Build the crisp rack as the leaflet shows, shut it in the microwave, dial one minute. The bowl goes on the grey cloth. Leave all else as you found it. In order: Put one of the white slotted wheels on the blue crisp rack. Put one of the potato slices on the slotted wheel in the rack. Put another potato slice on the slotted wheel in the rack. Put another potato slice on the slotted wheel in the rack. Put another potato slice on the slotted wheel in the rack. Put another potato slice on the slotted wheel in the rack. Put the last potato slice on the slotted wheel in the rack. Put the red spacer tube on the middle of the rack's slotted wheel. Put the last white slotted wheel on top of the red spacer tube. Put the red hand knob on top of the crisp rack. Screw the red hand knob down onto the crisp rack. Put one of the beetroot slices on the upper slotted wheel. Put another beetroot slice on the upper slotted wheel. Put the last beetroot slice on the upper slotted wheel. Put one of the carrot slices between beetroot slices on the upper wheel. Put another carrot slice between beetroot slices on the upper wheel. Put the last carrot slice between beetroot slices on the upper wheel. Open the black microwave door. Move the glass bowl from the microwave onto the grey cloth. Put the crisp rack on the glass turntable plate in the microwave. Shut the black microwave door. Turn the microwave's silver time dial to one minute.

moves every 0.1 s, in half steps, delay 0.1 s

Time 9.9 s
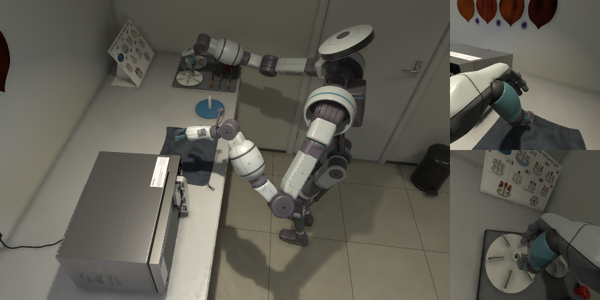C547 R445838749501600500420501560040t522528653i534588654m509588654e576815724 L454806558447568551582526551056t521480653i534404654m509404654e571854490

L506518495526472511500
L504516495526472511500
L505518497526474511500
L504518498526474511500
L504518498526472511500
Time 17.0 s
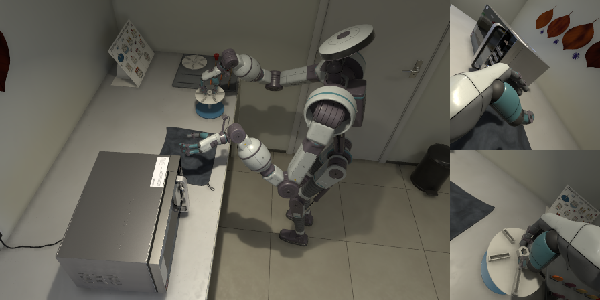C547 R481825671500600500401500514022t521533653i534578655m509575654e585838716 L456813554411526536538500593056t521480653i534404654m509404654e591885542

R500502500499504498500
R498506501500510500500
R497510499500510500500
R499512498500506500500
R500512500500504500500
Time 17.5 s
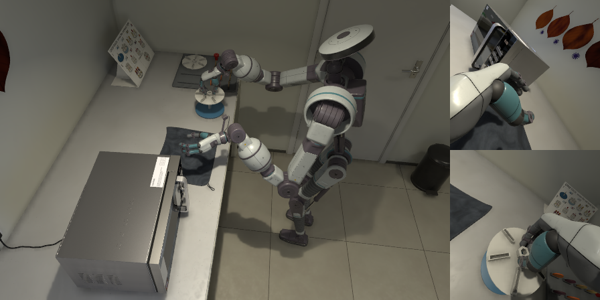C547 R481826671501600500402501519022t521533653i533577654m509575654e585839715 L456813554411526536538500593056t521480653i534404654m509404654e591885542

R500512500500504500500
R500510500500504500500
R500510500500504500500
R500512500
R500512500500502500500
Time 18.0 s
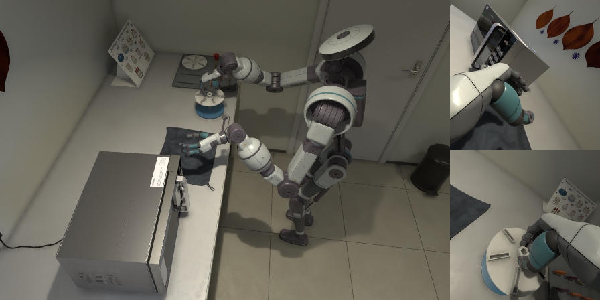C547 R481829671501600500403501522022t521533653i533577654m509575654e587841714 L456813554410526536538500593056t521480653i534404654m509404654e591885542

R500512500500502500500
R500510500
R500512500
R500510500
R500512500
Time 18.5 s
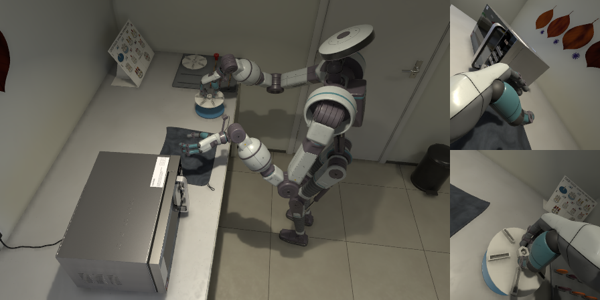C547 R481832671501600500403501523022t521533653i533577654m509575654e588842714 L456813554411526536538500593056t521480653i534404654m509404654e591885542

R502510499e505502506
hold
hold
hold
R499502498
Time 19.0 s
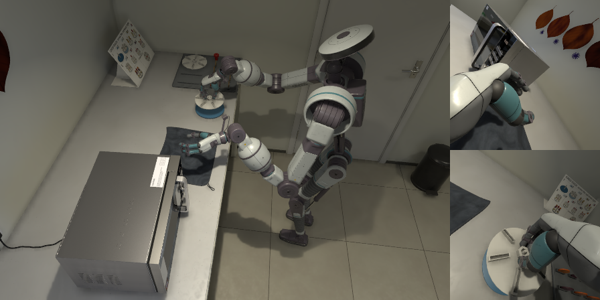C547 R481834671501600500403501523022t521533653i533577654m509575654e589843715 L456813554411526536538500593056t521480653i534404654m509404654e591885542

R499516498
R500530500
R500542500
R499546498t504515496i499491497
R499548498
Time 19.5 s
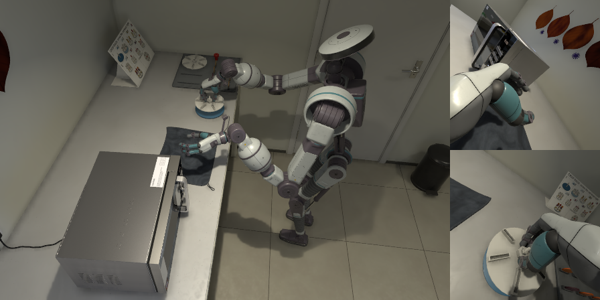C547 R481842671501600500403501523022t521533653i533577654m509575654e592846714 L456813554411526536538500593056t521480653i534404654m509404654e591885542

R500546500
R502542499
R502534499
R499518498
hold
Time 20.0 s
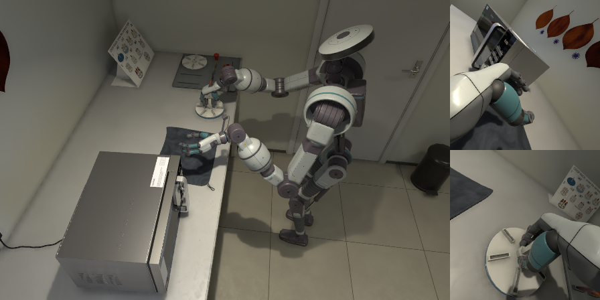C547 R481851671501600500403501523022t521533653i534577654m509574654e596850714 L456813554411526536538500593056t521480653i534404654m509404654e591885542

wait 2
Rt501508499i499496499m500498500
Rt501500500i500499500m500499500
Rt500499500i500501500m500501500
R500502500
Rt500500499i500501500m500502500
Rt500499500i500501500m500502500
Rt500495500i500506500m500506500
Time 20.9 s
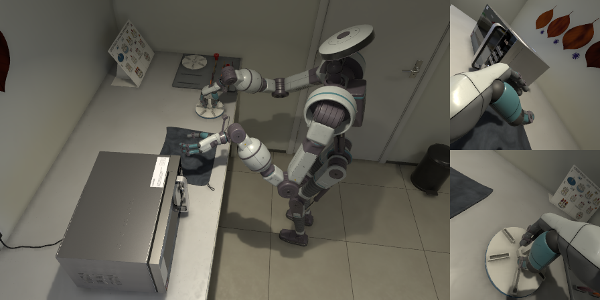C547 R481851671500600500403501523026t521531653i534579654m509576654e596850714 L456813554410526536538500593056t521480653i534404654m509404654e591885542

Ri500508500m500511500
Rt500497500i500506500m500511500
Rt501500500m500506500
R500500500m500501500
Ri500503501
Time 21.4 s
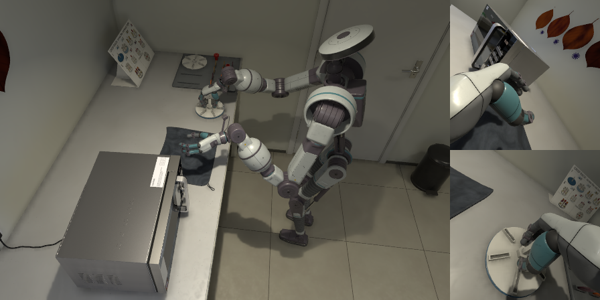C547 R481851671501600500403501523037t522528653i534585654m509587654e596850714 L456813554410526536538500593056t521480653i534404654m509404654e591885542

R500490500t500501500i500501500m500501500
R500472500t500505500i500499500m500499500
R500446500t500508499i499496499m500497499
R501422502t501510498i499495499m500496499e468462508
R503406510t500497501i500502501m500500501
R507402521i501504501
